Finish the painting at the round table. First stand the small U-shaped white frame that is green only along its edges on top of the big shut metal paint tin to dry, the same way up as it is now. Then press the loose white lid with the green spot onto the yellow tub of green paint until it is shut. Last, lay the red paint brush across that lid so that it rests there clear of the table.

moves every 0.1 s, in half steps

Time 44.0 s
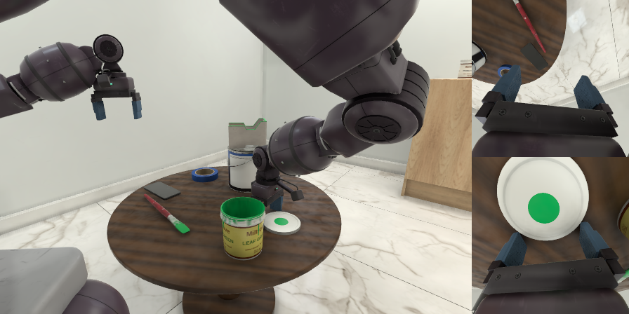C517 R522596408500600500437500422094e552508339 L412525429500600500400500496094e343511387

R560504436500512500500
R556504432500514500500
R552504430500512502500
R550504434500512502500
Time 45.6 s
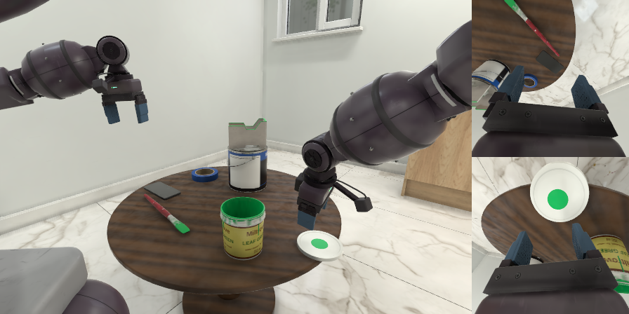C517 R544579382503595531442526423070e569481306 L421528422505600503403504525084e341505393

R516498482532482496500 L540508474504538492500e506484516
R516498482532482496492 L540508472504536494500e514496508
R516500482532480494500 L542508472504536494500
R516498482532480494493 L542508472504536494500
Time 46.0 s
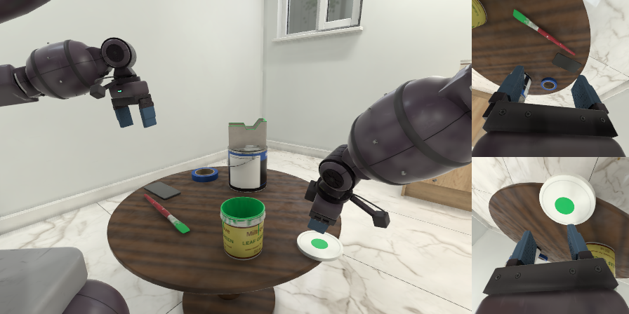C517 R547579379500587549452544424055e565481292 L429529417510599504412507548084e344503395

R516498480532482494500 L540510470504536492500
R516498480532482494495 L540508472504536492500
R516496480532482494500 L540508472504538494500
R514496482532482494500 L540508472504538494500
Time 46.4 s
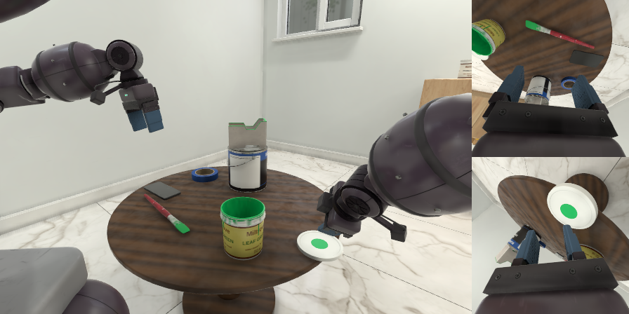C517 R551578375495571570467565431043e558485280 L439531411517599503431509572084e348504396

R514498478532482496500 L540510470504536494500
R514496480532480496500 L540508472504536494500
R516496480532480494500 L542508472504536492500
R514496480532482494500 L540508472504536492500
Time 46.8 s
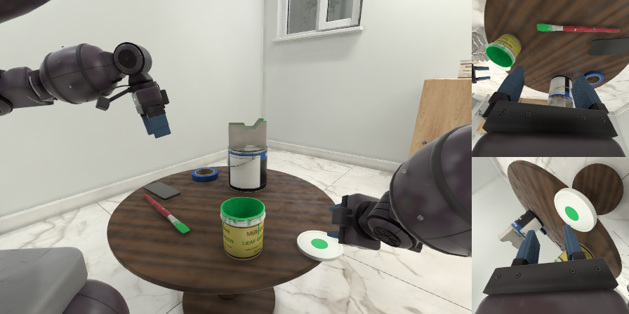C517 R554577370486554583478580444043e551489273 L448533405522598501454510588084e353504397

R514496478532482494500 L538510470504536494500
R514494480532482494500 L540508470504536494500
R514496478532482496500 L540508472504536494500
R514496478532482496500 L540508472506538492500
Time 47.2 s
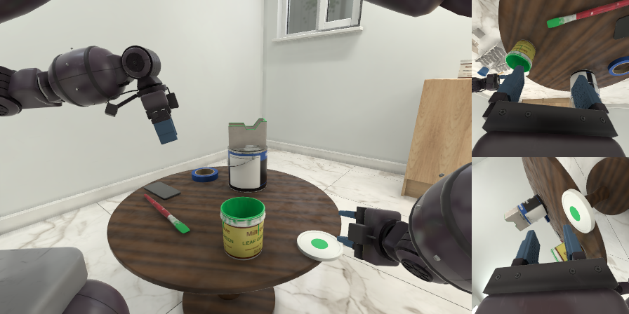C517 R557576366477537590487591460043e546495271 L455535399526597498476508597084e359504397

R514498478530480494500 L540510470506536492500
R512500480530480494500 L540508470504536494500
R512504482532482494500 L540506472504536494500
R510514484532482494500 L540508470504536494500e532490506
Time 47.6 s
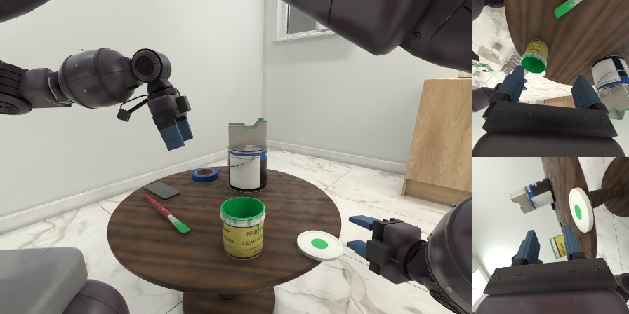C517 R560576361464515592496598483043e543502276 L465537393530595493507505600084e366503398

R506528492528482496500 L538510470504536494500
R500538502524484498500 L538508472504536494500
R496538508516490498500 L534508474504532494500
R494532512 L528506478502526494500
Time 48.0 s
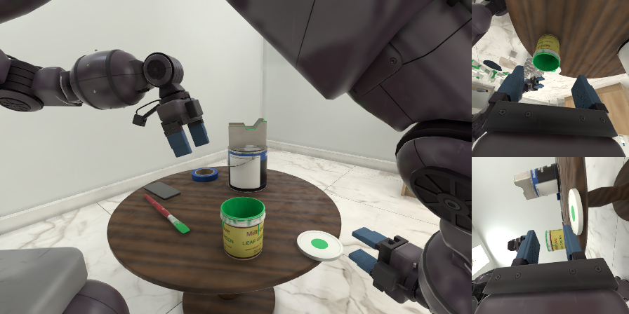C517 R561583360454500589499600500043e541513289 L473539387531594488532501595084e373501398

R496518508 L516502488502516498500
R498506504
L500500500500500500500
hold
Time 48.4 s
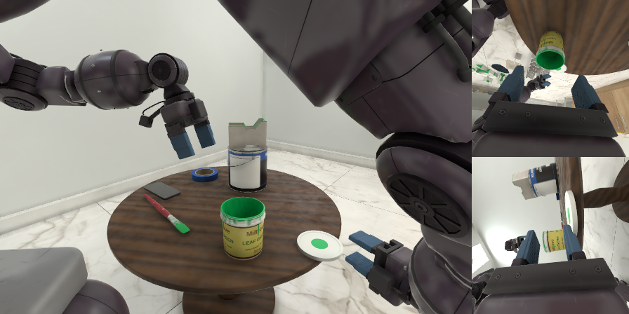C517 R560585361454500589500600500043e540515292 L475539385531594487539500592084e375501398

hold
hold
R494520498500500500503
R488542498500500500494
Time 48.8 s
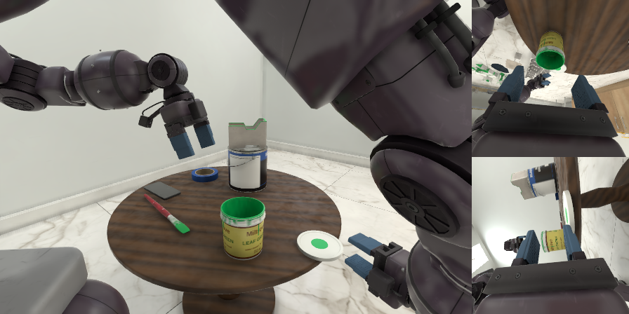C517 R560587361454500589500600500043e540516293 L475539385532594487538500592084e375501398

R482552502
R482548508
R480532518
R482516526
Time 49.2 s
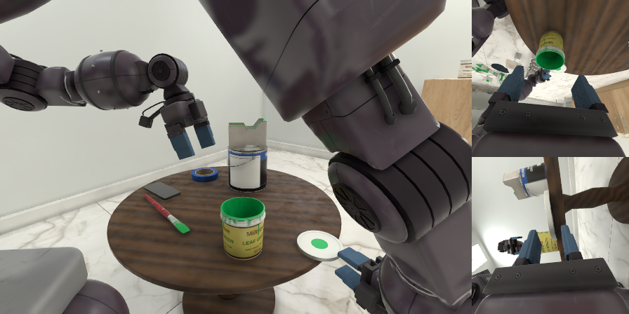C517 R556597363454500589499600500037e535523304 L475539385531594487538500592084e375501398

R484506526
R488502524
R494502514
R498500504
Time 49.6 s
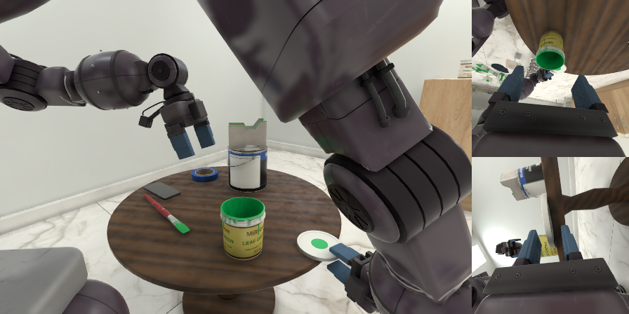C517 R554597367454500589500600500037e534524305 L475539385531594487538500592084e375501398

hold
R500500500500500500463
hold
hold
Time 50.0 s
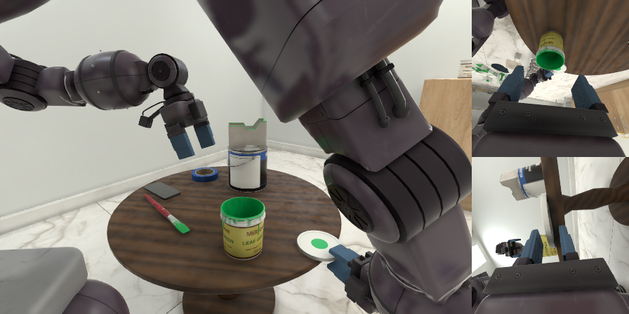C517 R554597367454500589500600500024e534524305 L475539385531594487538500592084e375501398

hold
hold
hold
hold
hold
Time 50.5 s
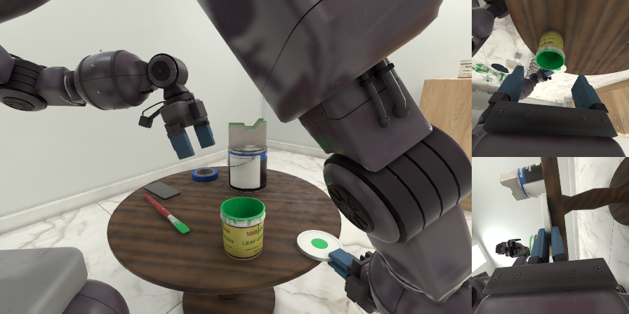C517 R554597367454500589500600500009e534524305 L475539385531594487538500592084e375501398

R498476502
R496448504
R492424508500498498500
R486412516500496500500
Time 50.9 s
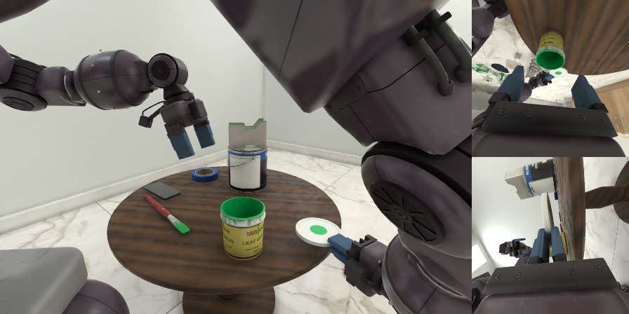C517 R552586369453500588501600500009e538517293 L475539385532594487538500592084e375501398

R482400520500496500500
R480392520500496500500
R468398516500490500500
R456412508498480498500
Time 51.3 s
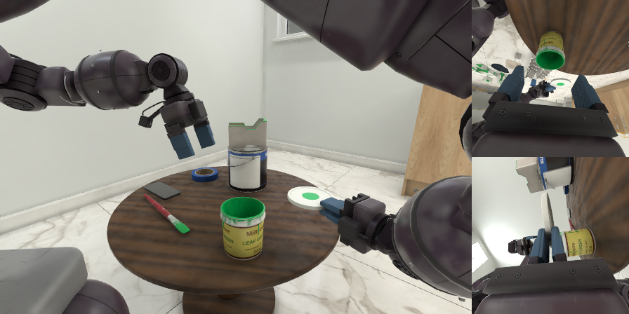C517 R546564373448501586501600499008e544504279 L475539385531594487538500592084e375501398

R438438494496472496500
R428466484494466496500
R414490483492462496500
R402502491492462494500e532478526
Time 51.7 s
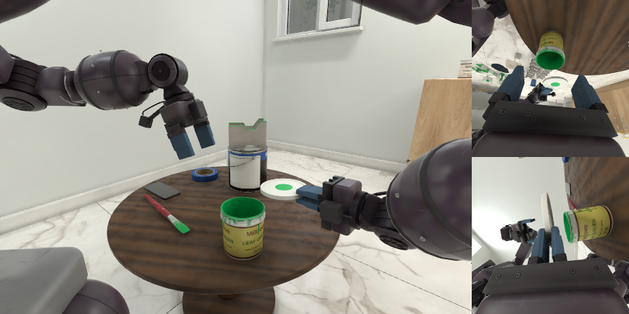C517 R530558370429508570505600495008e550494277 L475539385531594487538500592084e375501398

R396510497494466494500e524494532
R398516503496470494500e516508536
R422522504496478496500
R454522504498486498500
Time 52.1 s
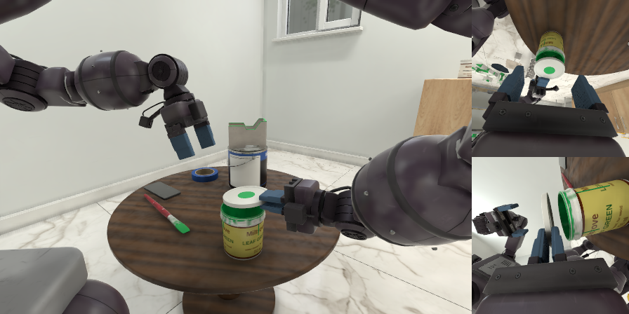C517 R511562371418512555510599493008e554495283 L475539385531594487538500592084e375501398

R482516500
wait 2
R500500502
hold
R500502502
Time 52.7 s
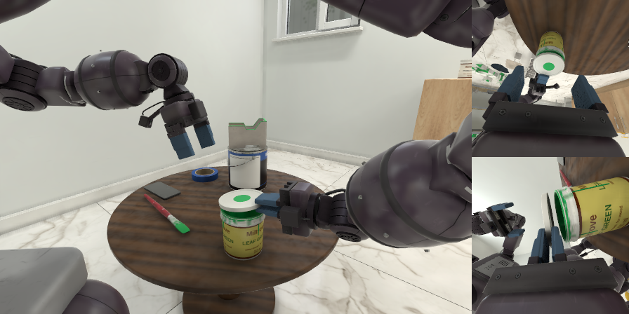C517 R510564371417512554510599493008e554497285 L475539385531594487538500592084e375501398

R500506502
R500508504
R502510504
R502510502
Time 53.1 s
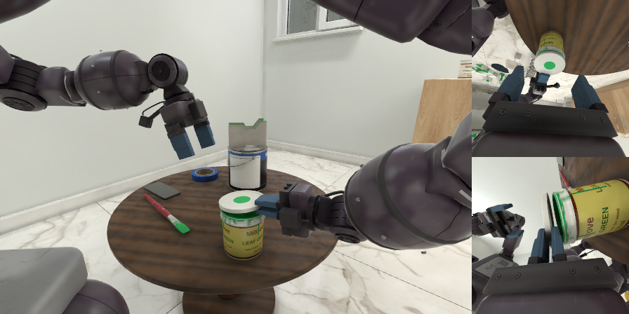C517 R510565372417512554510599493008e553498286 L475539385531594487538500592084e375501398

R500510502
R500510502
R500510500
R500500500
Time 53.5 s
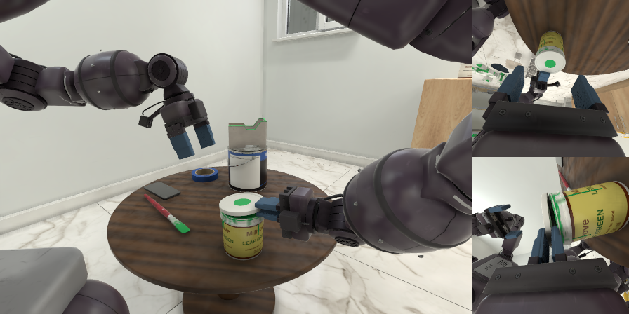C517 R510567372417512554510599494008e552499287 L475539385532594487538500592084e375501398

hold
hold
hold
hold
hold
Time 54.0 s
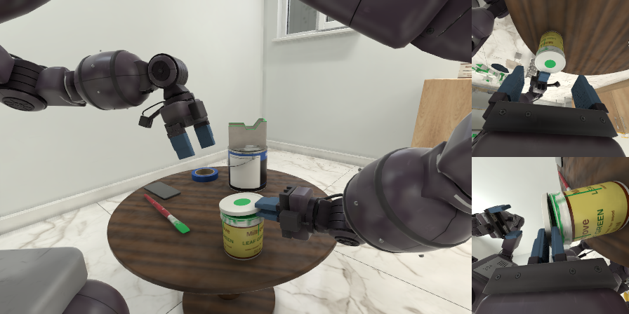C517 R510566372417512554510599493008e553499286 L475539385531594487538500592084e375501398

R500496500500500500514
R500492500500500500506
hold
R502498498
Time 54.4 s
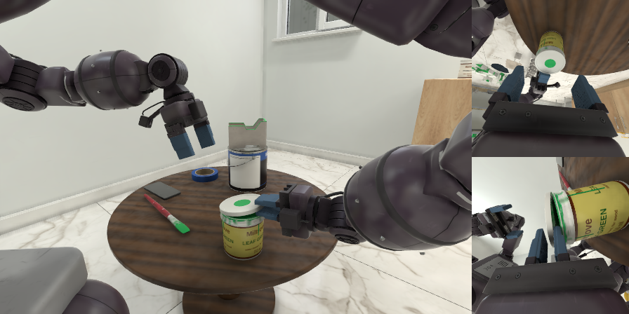C517 R510565372417512554510599493014e553498286 L475539385531594487538500592084e375501398

R508500494
R516500490
R520500488
R520500486
